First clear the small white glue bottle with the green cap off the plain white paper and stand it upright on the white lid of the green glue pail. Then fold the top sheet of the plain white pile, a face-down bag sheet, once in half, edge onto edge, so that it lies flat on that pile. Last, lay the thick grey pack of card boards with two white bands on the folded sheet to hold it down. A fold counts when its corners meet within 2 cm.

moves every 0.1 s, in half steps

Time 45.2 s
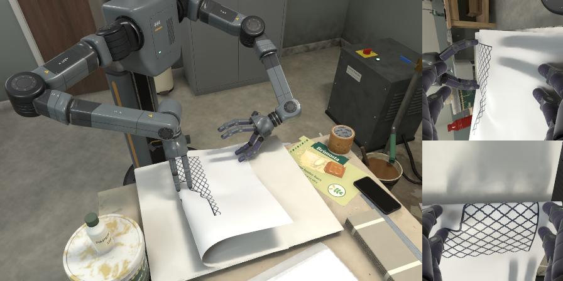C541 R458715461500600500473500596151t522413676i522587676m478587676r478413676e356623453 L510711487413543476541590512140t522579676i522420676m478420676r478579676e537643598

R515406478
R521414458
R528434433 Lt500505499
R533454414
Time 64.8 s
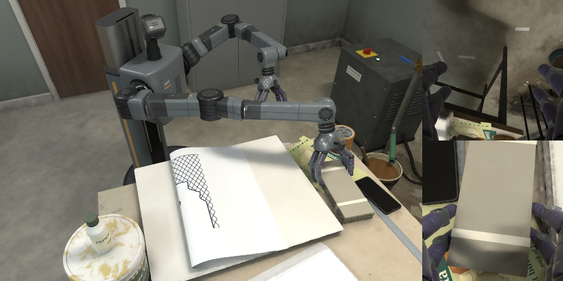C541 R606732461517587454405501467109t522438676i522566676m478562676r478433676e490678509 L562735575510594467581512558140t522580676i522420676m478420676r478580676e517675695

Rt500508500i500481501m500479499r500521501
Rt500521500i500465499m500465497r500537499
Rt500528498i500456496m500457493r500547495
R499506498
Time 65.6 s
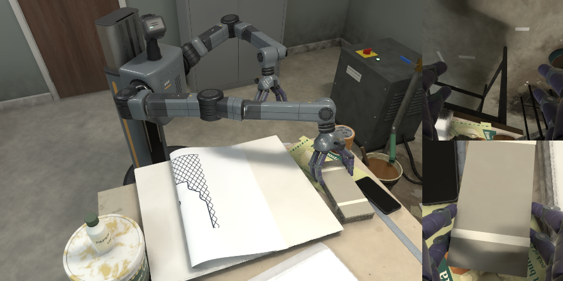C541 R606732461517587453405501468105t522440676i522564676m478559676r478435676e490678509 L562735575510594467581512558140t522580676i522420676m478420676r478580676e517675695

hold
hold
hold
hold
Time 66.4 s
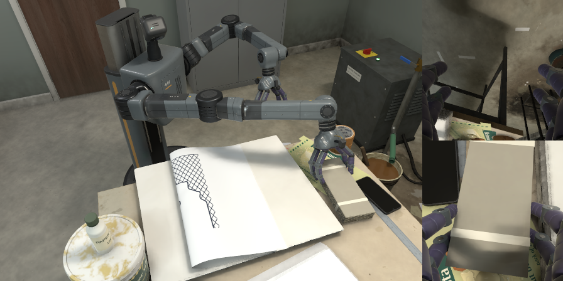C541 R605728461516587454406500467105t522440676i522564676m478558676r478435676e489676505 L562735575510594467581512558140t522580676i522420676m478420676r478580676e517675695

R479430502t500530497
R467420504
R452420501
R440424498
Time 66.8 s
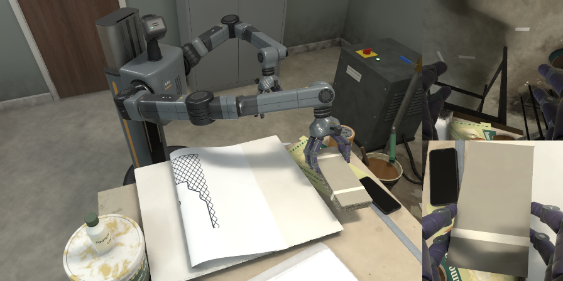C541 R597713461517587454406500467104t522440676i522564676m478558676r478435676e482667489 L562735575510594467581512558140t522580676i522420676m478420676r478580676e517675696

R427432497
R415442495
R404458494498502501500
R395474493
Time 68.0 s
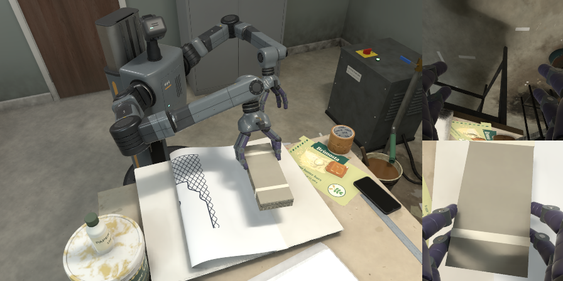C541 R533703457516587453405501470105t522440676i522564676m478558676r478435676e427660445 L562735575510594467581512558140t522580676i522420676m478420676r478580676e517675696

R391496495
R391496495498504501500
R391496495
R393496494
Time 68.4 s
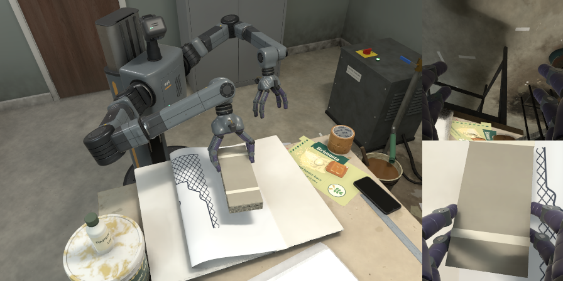C541 R507703455515587453404501471105t522440676i522564676m478558676r478435676e406665441 L562735575510594467581512558140t522580676i522420676m478420676r478580676e517675696

R395496493496504502500
R402496495
R420496496
R443496499
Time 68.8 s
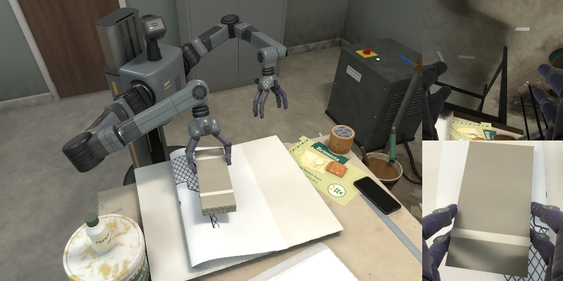C541 R487703453514587453404501473105t522440676i522564676m478558676r478435676e386672441 L562735575510594467581512558140t522580676i522420676m478420676r478580676e517675696

R470496500498502501500 L500500500
R489494500
R498494501
hold
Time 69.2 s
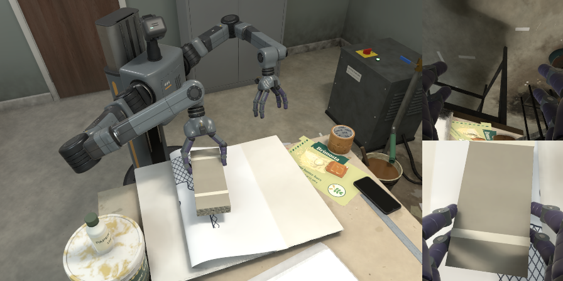C541 R485703453514587453404501473104t522440676i522564676m478558676r478435676e382674442 L562735575510594467581512558140t522580676i522420676m478420676r478580676e517675695

R499496503496500500500
hold
R499498503496498500500
R498512505496492500500
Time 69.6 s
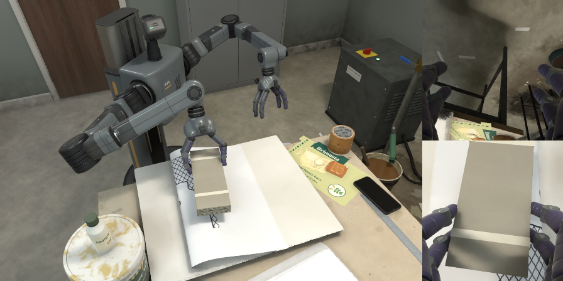C541 R484704453514587453404500473104t522440676i522564676m478558676r478435676e382674442 L562735575510594467581512558140t522580676i522420676m478420676r478580676e517675695

R495528509496486500500
R493534509496486500500
R495532509497488499500
R498528505497494499500
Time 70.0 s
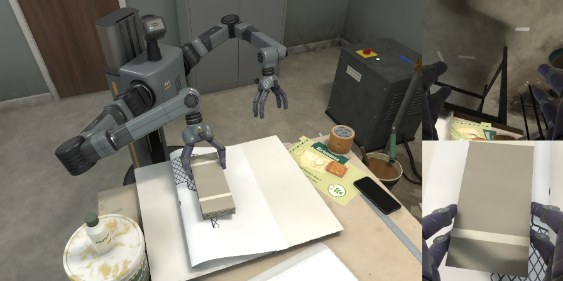C541 R484712455518587454407500463104t522440676i522564676m478558676r478435676e378678443 L562735575510594467581512558140t522580676i522420676m478420676r478580676e517675695

R499528503
R499528503
R499526503t500533496i500450492m500451490r500553492
R499526503
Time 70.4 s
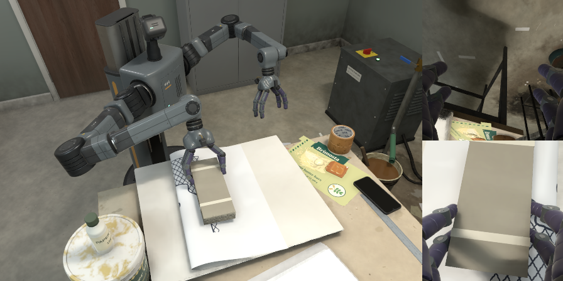C541 R484719455518587454407500463104t522440676i522564676m478558676r478435676e376679443 L562735575510594467581512558140t522580676i522420676m478420676r478580676e517675695

R498526501
R498524501
R499520503
R499510503
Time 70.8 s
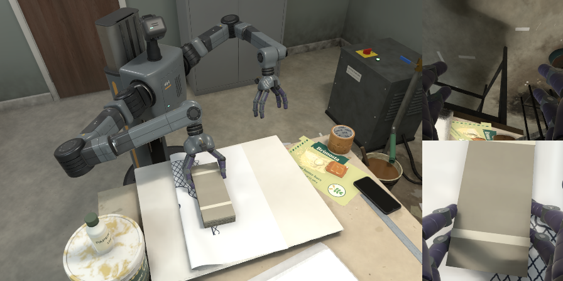C541 R484725455518586453407500463104t522440676i522564676m478558676r478435676e375681444 L562735575510594467581512558140t522580676i522420676m478420676r478580676e517675695

hold
hold
R500502500503500501500t500532496i500451493m500452491r500552493
Rt500521499i500465498m500467497r500537498
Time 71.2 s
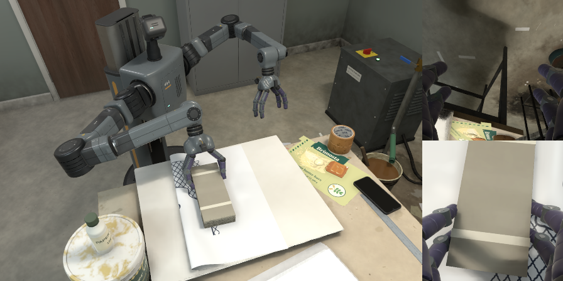C541 R484725455518586453407500463104t522440676i522564676m478559676r478435676e375681444 L562735575510594467581512558140t522580676i522420676m478420676r478580676e517675695

Rt500502500i500490501m500493501r500512501
Rt500490500i500505500m500510500r500496500
Rt500489500i500507500m500513500r500494500
Rt500489499i500507499m500513499r500494500
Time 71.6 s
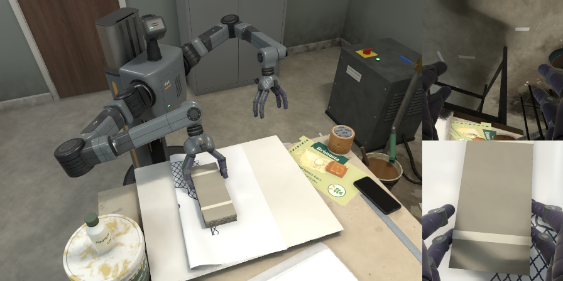C541 R484725455518587453407500463119t522431676i522569676m478567677r478431676e375681444 L562735575510594467581512558140t522580676i522420676m478420676r478580676e517675695

Rt500496500i500504500m500509499r500496500
Rt501500500i500501500m500507499r500499500
Rt500502500r500501500
Rt500501500i500499500m500503499
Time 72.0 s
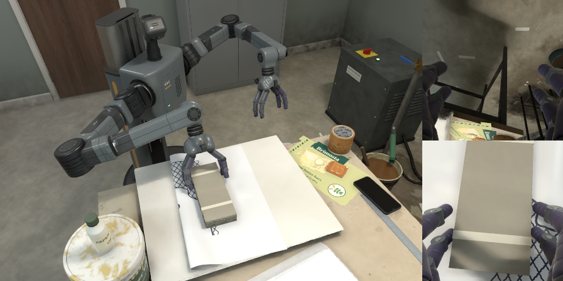C541 R484725455518587453407500463123t522430676i522572676m478574676r478429676e375681444 L562735575510594467581512558140t522580676i522420676m478420676r478580676e517675695

Rm500501499
hold
Rm500499500
hold
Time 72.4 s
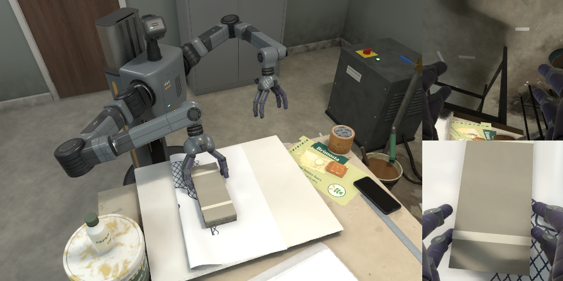C541 R484725455518587453407500463123t522429676i522571676m478574675r478429676e375681444 L562735575510594467581512558140t522580676i522420676m478420676r478580676e517675695

Rm500498500
R500496500t500494500i500505500m500504500r500494500
R500482500t500490501i500514500m500514500r500486500
R500464500t500489501i500516500m500520499r500484500
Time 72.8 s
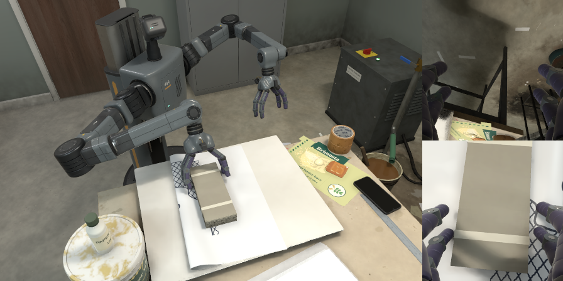C541 R484723455518587454407500463140t522421677i522581676m478583675r478419676e375680444 L562735575510594467581512558140t522580676i522420676m478420676r478580676e517675695

R500442500m500510500
R506424499499500498500t500493499m500501501e516478497
R520416502497500499500e534464492
R534414503497500499500e551456491
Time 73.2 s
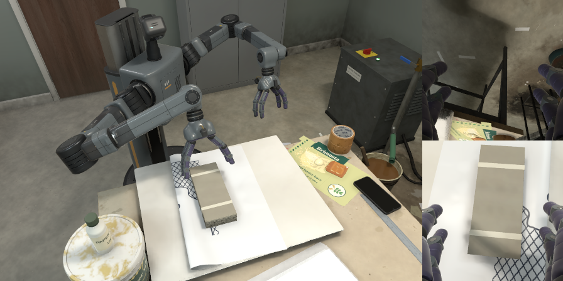C541 R487706455519586453407500463151t522413676i522588676m478589676r478412676e379676443 L562735575510594467581512558140t522580676i522420676m478420676r478580676e517675695

R545418504496500500500m500499500
R552420504495500498500
R553422506495500498500
R552424504492500497500
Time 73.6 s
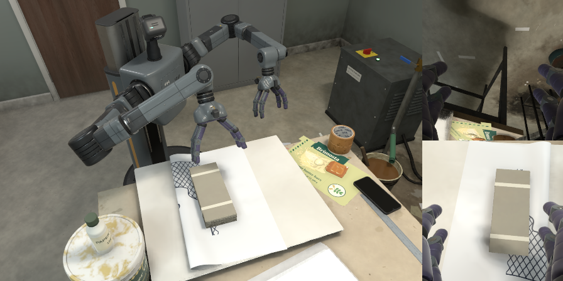C541 R496690456520585451407500463151t522412676i522588676m478588676r478412676e394666442 L562735575510594467581512558140t522580676i522420676m478420676r478580676e517675695

R550428505
R543438503495500498500
R531454502e530468509
R518472501497500497500
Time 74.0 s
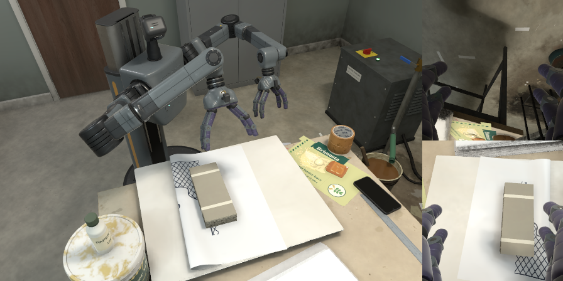C541 R506676457521583447407500463151t522412676i522588676m478588676r478412676e404657443 L562735575510594467581512558140t522580676i522420676m478420676r478580676e517675695

R507486501
hold
hold
hold
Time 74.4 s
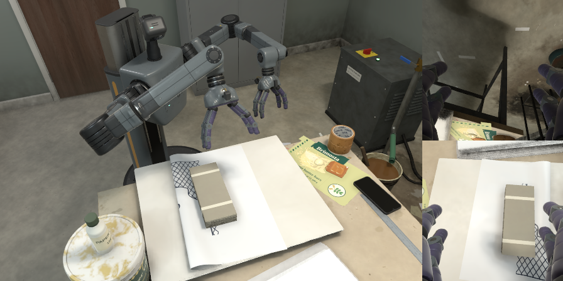C541 R507675457521582447407500463151t522412676i522588676m478588676r478412676e405656444 L562735575510594467581512558140t522580676i522420676m478420676r478580676e517675695

R500500500
hold
hold
hold
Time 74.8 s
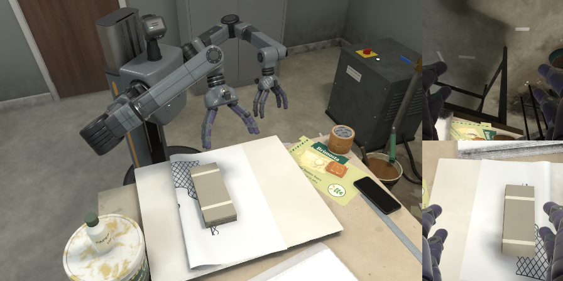C541 R507675457521582447407500463151t522412676i522588676m478588676r478412676e405656444 L562735575510594467581512558140t522580676i522420676m478420676r478580676e517675695

hold
hold
hold
hold
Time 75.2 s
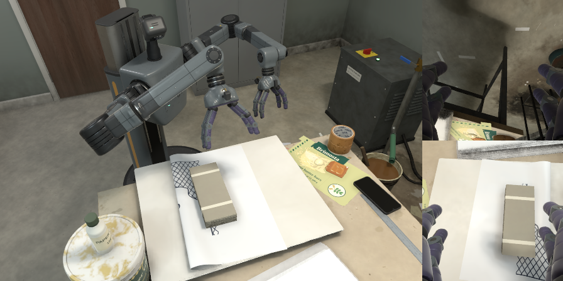C541 R507675457521582447407500463151t522412676i522588676m478588676r478412676e405656444 L562735575510594467581512558140t522580676i522420676m478420676r478580676e517675695

hold
hold
hold
hold
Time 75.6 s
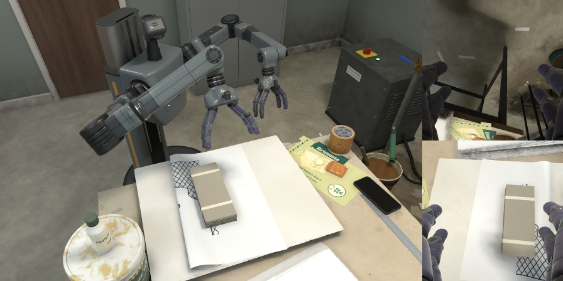C541 R507675457521582447407500463151t522412676i522588676m478588676r478412676e405656444 L562735575510594467581512558140t522580676i522420676m478420676r478580676e517675695

done
